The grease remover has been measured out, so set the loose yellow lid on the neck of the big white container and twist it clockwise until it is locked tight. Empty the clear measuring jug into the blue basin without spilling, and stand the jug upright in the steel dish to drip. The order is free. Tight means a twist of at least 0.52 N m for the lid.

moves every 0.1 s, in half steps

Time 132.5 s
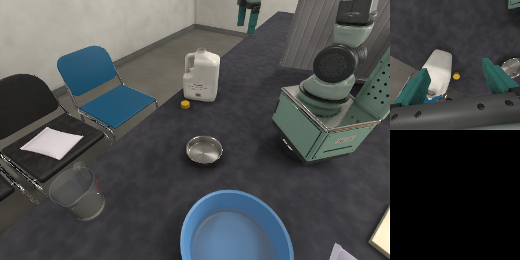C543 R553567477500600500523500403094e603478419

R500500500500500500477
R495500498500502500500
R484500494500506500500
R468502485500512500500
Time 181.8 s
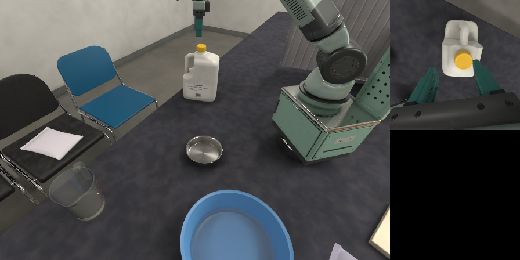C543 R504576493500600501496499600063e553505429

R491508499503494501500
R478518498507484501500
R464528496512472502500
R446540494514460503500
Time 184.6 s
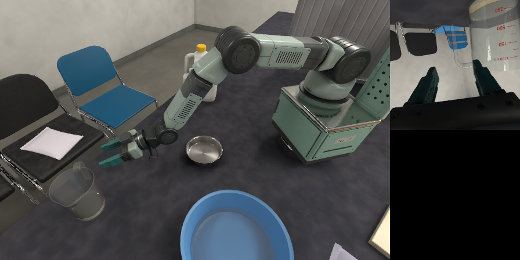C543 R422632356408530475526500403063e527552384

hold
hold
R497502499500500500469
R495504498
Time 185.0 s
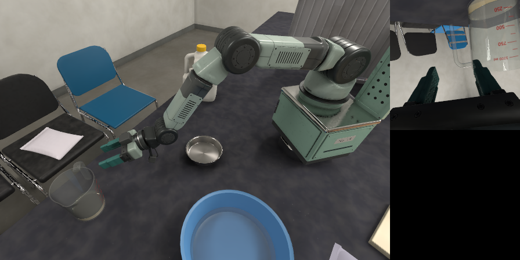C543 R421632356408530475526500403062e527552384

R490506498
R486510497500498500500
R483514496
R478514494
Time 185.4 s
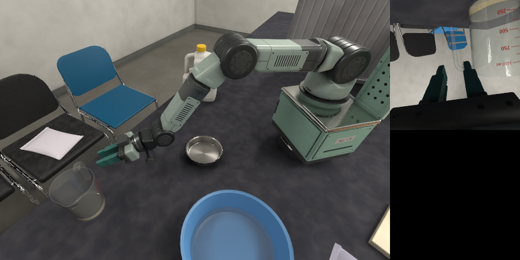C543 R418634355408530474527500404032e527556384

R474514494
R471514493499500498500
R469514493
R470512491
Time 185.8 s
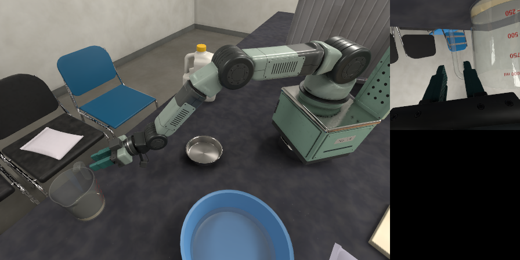C543 R413636354408530474527499404032e526564384

R470512491
R468512490
R468510491
R473510492
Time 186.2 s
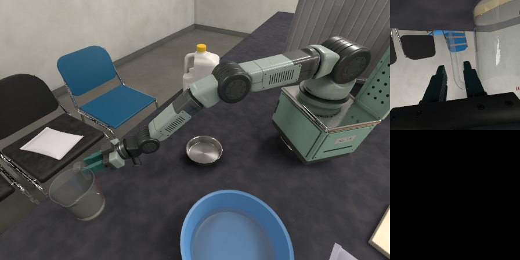C543 R406639351408530474527500404032e526576383

R479506491
R482504494
R486502497
R491502499
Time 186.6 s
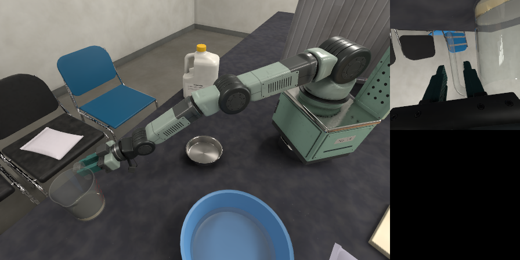C543 R402640350408531474527500404032e528587383

R496502500
hold
hold
hold
R500500500502500499468
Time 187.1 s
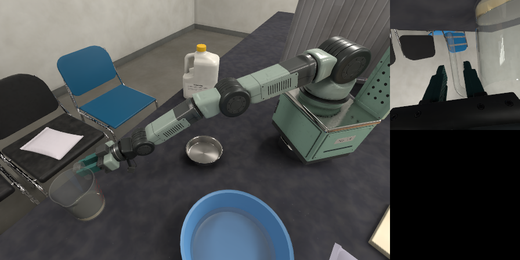C543 R402640350408530474527500404032e529590384

hold
hold
hold
hold
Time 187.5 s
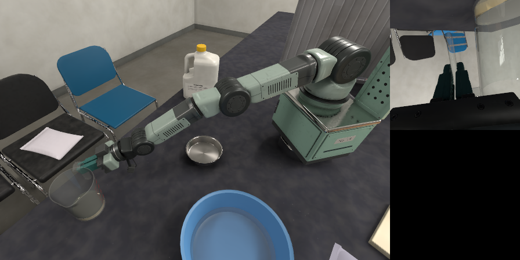C543 R402640350408531474527499404010e528589384

hold
hold
hold
R501498502503500501500
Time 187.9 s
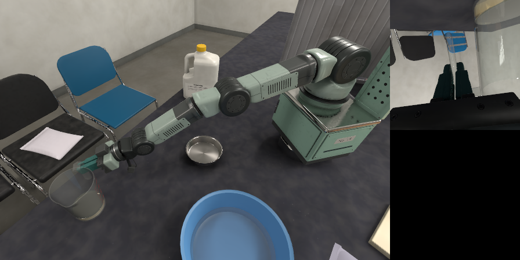C543 R402640350408531474527499404010e528589384

R502492504
R502482506
R502474506500498500500
R503464503496498500500
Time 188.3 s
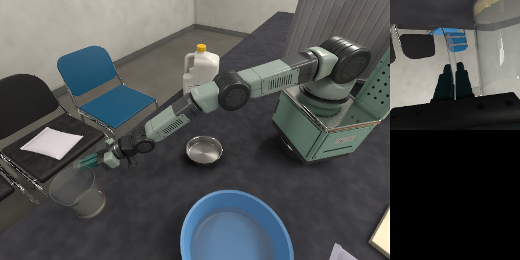C543 R403638351408531474527501404010e527582384

R508460503
R513460501496500500500
R516464502
R520466500497500499500
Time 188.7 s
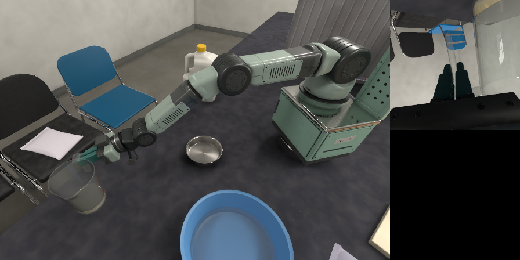C543 R405630352409530473528499404010e526568384

R522470502497498499500
R522474500
R518480501
R514484498497500499500
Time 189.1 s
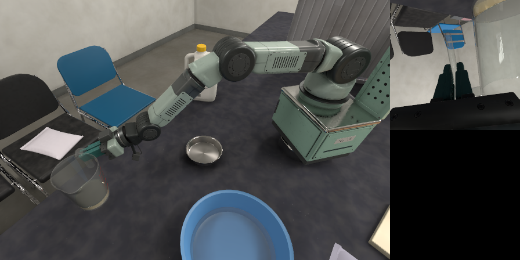C543 R409625352409531472529498404010e526558385

R509490501
hold
R502500499496500500500
hold
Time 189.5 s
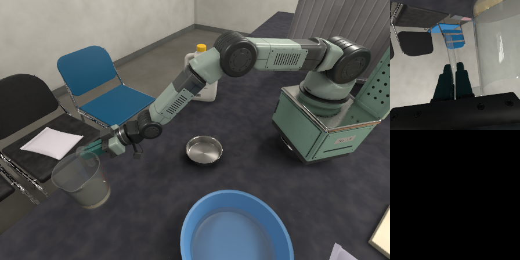C543 R410623352409531472529497404010e526555385

hold
R506494498
R511490495498498501500
R519482494500496500500
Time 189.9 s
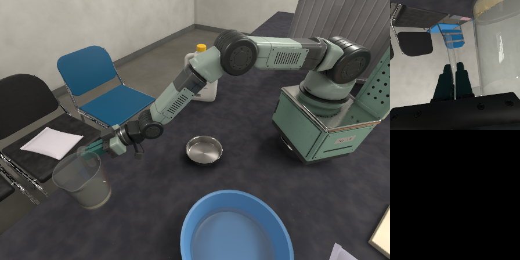C543 R412623351409530471529497404010e527554385

R526478494500496500500
R535472490498494501500
R545470488500494500500
R553464487500492500500
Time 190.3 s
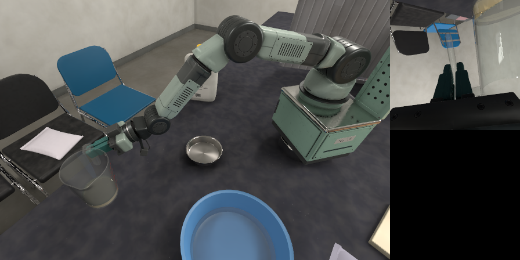C543 R419618350410531468533498406010e529544386

R559462480500492500500
R559466480501492502500
R561472479501492502500
R563474480503490501500
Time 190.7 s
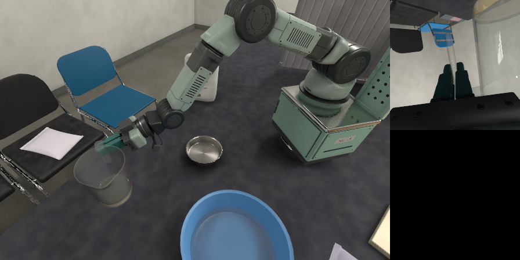C543 R431611346412530463539500408010e533531385

R563476478505490502500
R564476478507490506500
R565480480507490506500
R566482481509490505500
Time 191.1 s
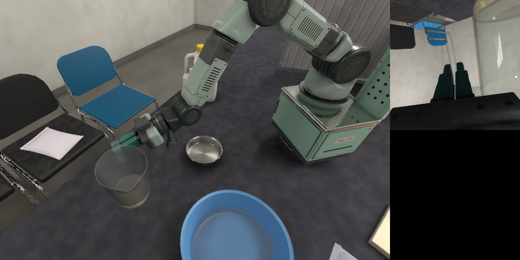C543 R444606342414530458545506411010e539522384

R565482480509490505500
R566484477509490505500
R565484475509490505500
R565486475509490505500
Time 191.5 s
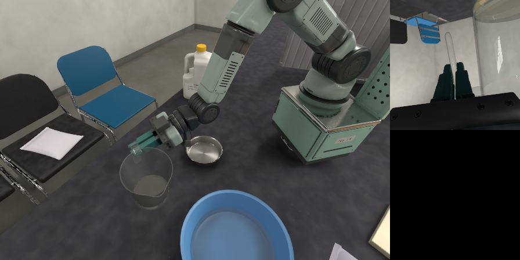C543 R458603338416530454551514415010e544515380

R564486478509488507500
R563488478512490508500
R556488483513492510500
R553490482516492513500
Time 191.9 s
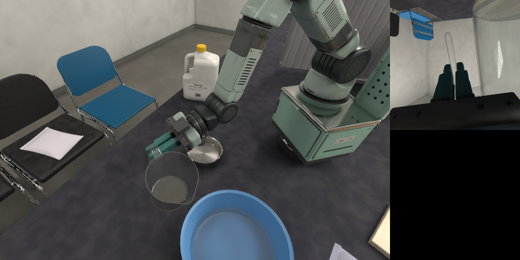C543 R471601334418529451556525421010e550509377

R548488486517494515500
R547488487516494513500
R545488488516494513500
R538488488516496513500
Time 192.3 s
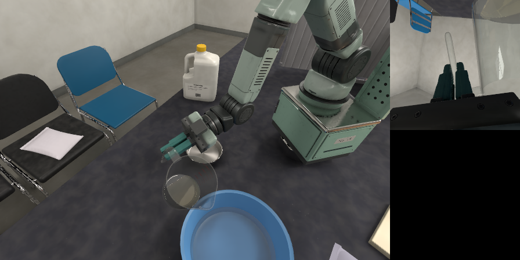C543 R481598331417527451556540428010e556506372

R536488487517496515500
R532488489517494515500
R530492488517496515500
R527492487516498513500
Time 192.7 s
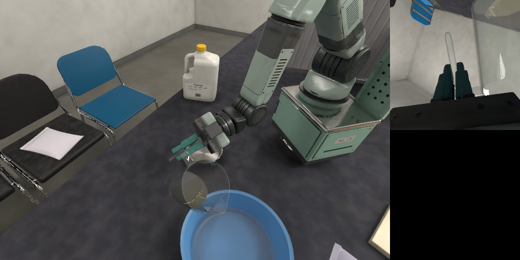C543 R488596329416524452553555436010e560504368

R526490485517498515500
R523490488515498515500
R522492486515498515500
R519492488514498514500
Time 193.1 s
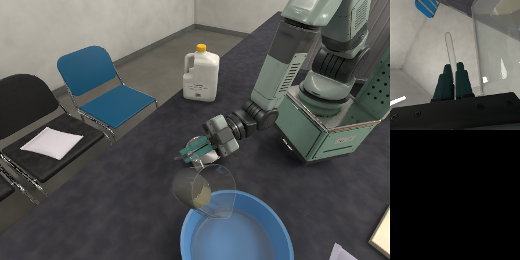C543 R493595326414521454547568444010e564504363

R514492488514498512500
R510492492513500510500
R508494492510500509500
R506496493508500508500
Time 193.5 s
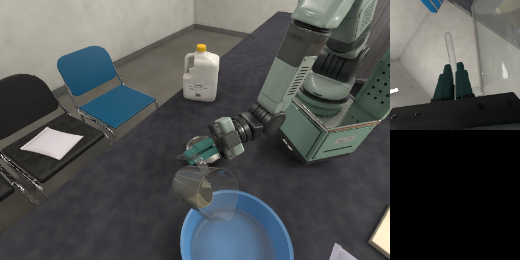C543 R495593324413518455542577451010e567504360

R505498496504500505500
R503498497
hold
hold
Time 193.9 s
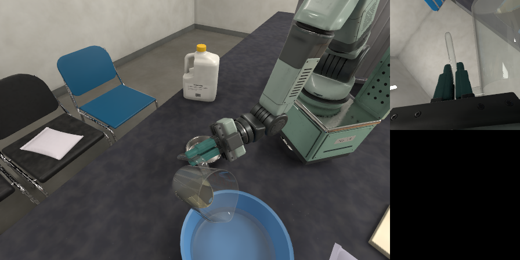C543 R496593324412518455540578452010e567504358

hold
R501498497503500503500
R504494494507500506500
R509494490508500510500
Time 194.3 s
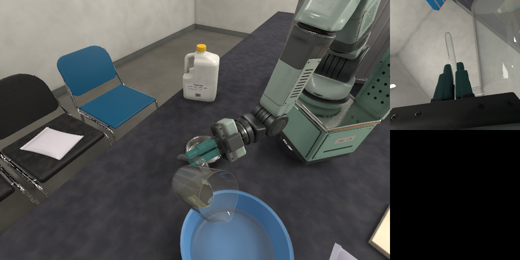C543 R496593323412517456538580455010e568504358

R511492489508500510500
R511494489510500509500
R509494490510500509500
R511496489511500511500
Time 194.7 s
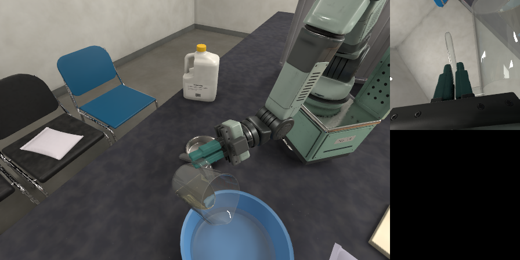C543 R498592321411514457533586461010e570505355

R509498490510500509500
R509498490508500508500
R508498492507500506500
R508500492507500506500
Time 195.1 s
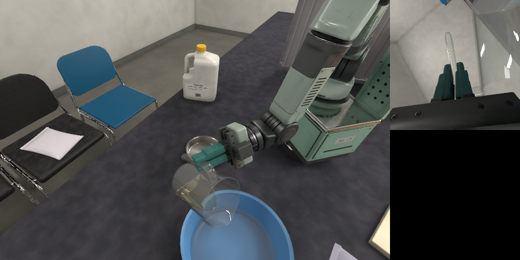C543 R500591319410512458528590466010e572506352

R508500492507500506500
R506500493505500507500
R505498491505500507500
R504498490507500506500
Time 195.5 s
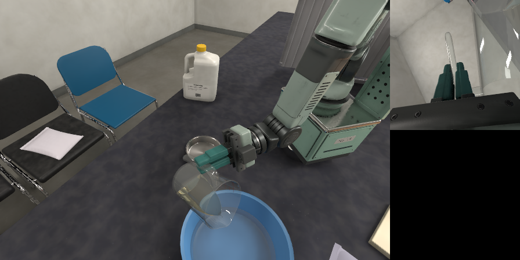C543 R501592317410510458524592470010e573507350

R504498490507500506500
R505498491506500504500
R508498492504500505500
R508498492505500507500
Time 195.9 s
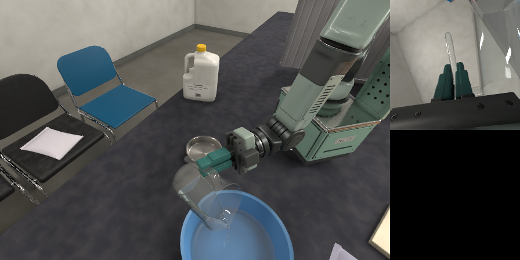C543 R502591316409509459521594474010e575507348

R506500493507500506500
R506500493507500506500
R508500492507498506500
R510500492505498507500
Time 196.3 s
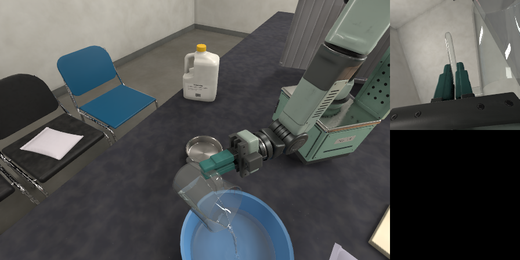C543 R504591314409507459516596479010e576509346

R508498492505500507500
R508500492507500506500
R508500492507500506500
R510500492507500506500
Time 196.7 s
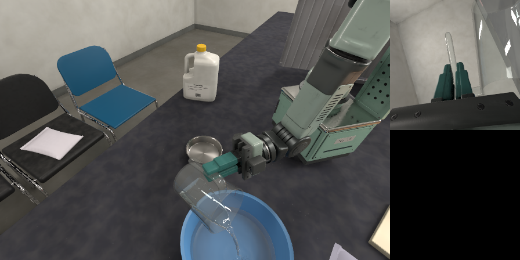C543 R506592313409505459513598483010e577510344

R510500492504500505500
R507502491506500504500
R507502491507500506500
R507502491507500506500
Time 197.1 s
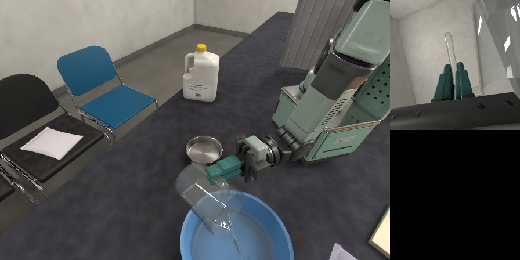C543 R507592311409503459509599488009e579511342

R507502491507500506500
R507502491505500507500
R509502490505500507500
R508502492507500506500
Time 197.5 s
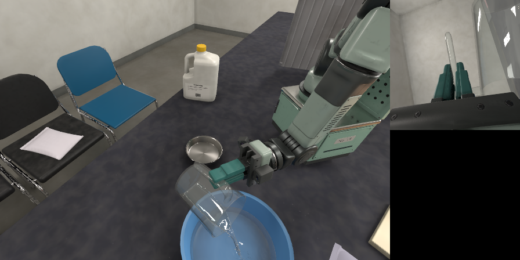C543 R509593309409501459505600492009e580513340

R508500492507500506500
R507500491507500506500
R509498490507500506500
R507498491507500506500
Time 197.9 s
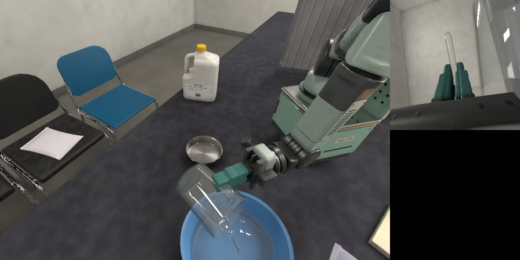C543 R510593307409500459501600496009e582514338

R506498493505500507500
R506498493505500507500
R508498492507500506500
R507496491506500504500
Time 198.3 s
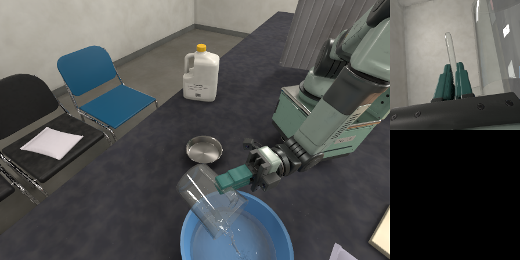C543 R512592306409497459497600501009e584515336

R507498491507500506500
R509498490507500506500
R510498492507500506500
R511498489507500506500
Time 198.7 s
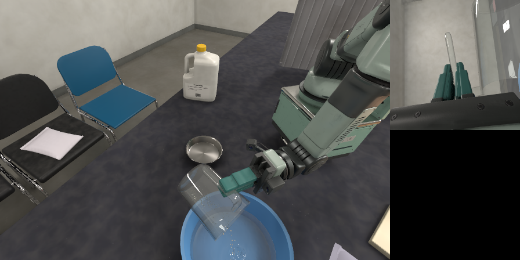C543 R513592304409496459493600505009e586515335

R510498487508500508500
R514498486510500509500
R515498485511500511500
R516498482511500511500
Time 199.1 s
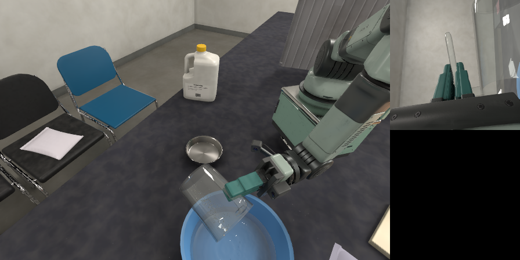C543 R516592301409493459487598512009e588517333

R518500480512500512500
R518500480514500512500
R518502480514500512500
R518500480514500512500
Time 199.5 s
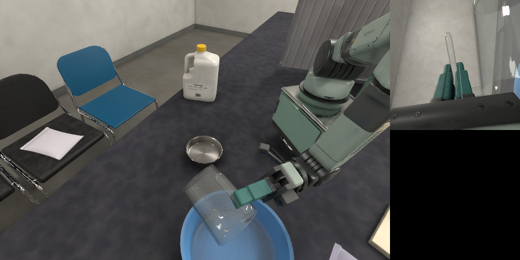C543 R520592297410490458479596520009e592519330

R518500480514500512500
R516500480511500511500
R514502481511500511500
R513504484510500509500
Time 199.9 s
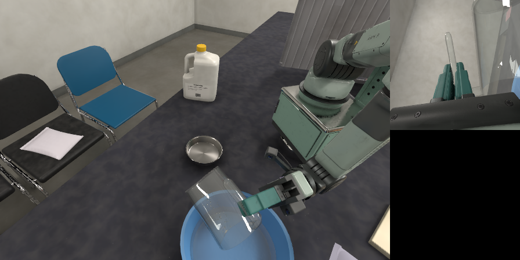C543 R523592293411486457472592528009e596522327

R510504487508500508500
R509504490507500506500
R508504492506500504500
R506502498503500503500
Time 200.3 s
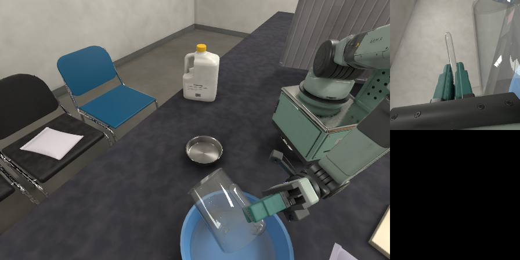C543 R525593291411485456468589533009e598524326

R502500499
hold
hold
hold
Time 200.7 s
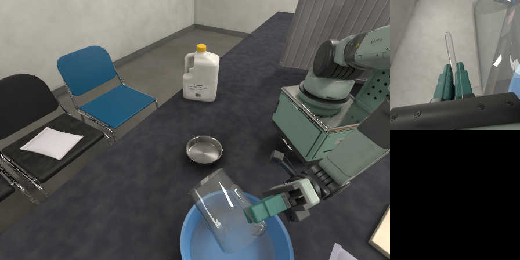C543 R525593290411484456468589533009e598524325

hold
hold
hold
hold
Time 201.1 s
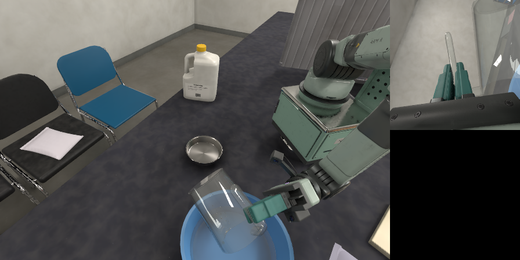C543 R525593291411484456468589533009e598524325

hold
hold
hold
hold
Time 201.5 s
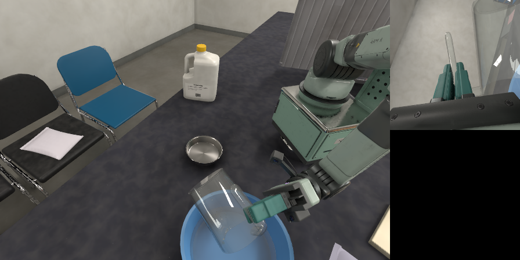C543 R525593291411484456468589533009e598524325

hold
hold
hold
hold
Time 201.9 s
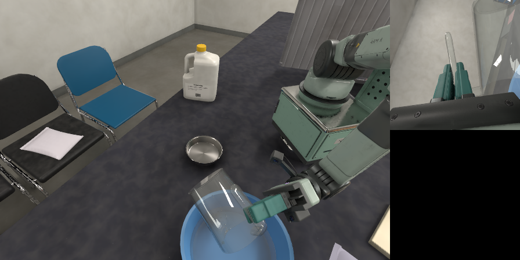C543 R525593291411484456468589533009e598524325

hold
hold
hold
hold
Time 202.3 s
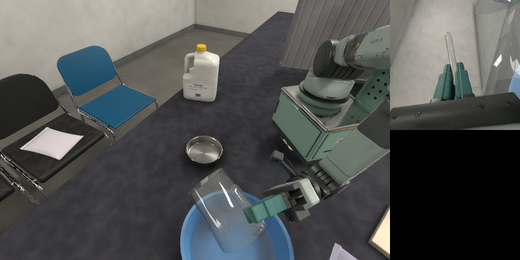C543 R525593291411484456468589533009e598524325

hold
hold
hold
hold
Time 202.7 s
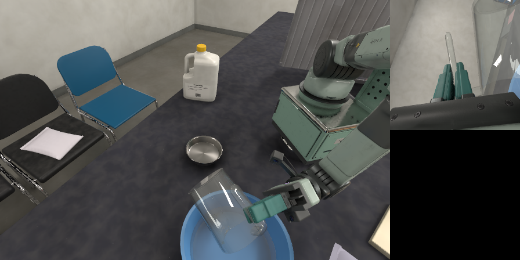C543 R525593291411484456468589533009e598524325

hold
hold
hold
hold
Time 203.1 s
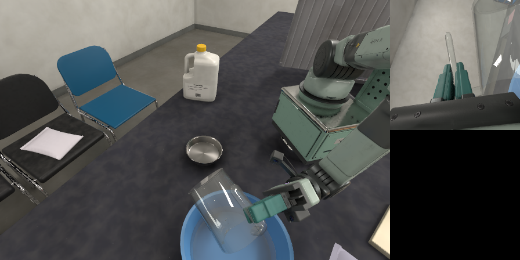C543 R525593291411484456468589533009e598524325

hold
hold
hold
hold
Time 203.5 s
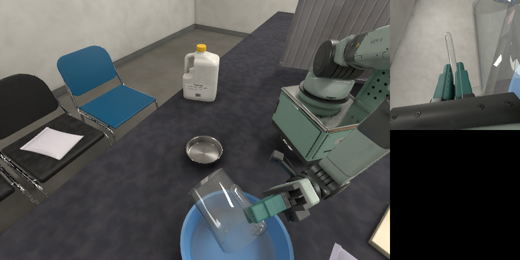C543 R525593291411484456468589533009e598524325

hold
hold
hold
hold
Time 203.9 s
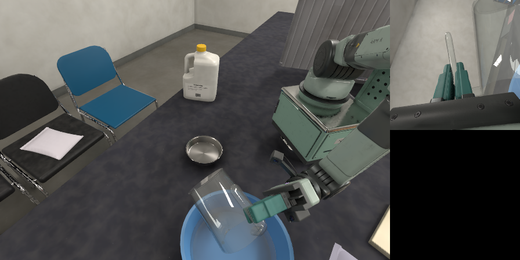C543 R525593291411484456468589533009e598524325

hold
hold
hold
hold
